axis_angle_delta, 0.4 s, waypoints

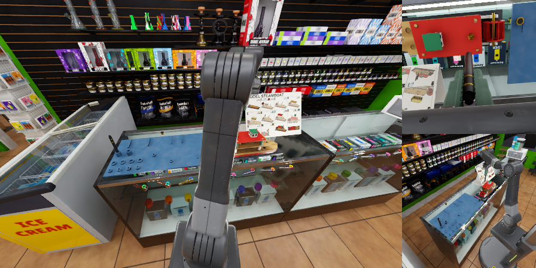R 560 -160 288, 0 1 -100, -22 97 1, 13. Head 4 36. Camera -81 6 579, 81 6 -59, 7 -100 0

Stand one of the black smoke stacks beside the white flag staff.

position: 2.2 -15.1 -2.6; rotation: -0.92 -0.35 -0.16 0.3; gripper: 0.0
head: 0.1 0.0
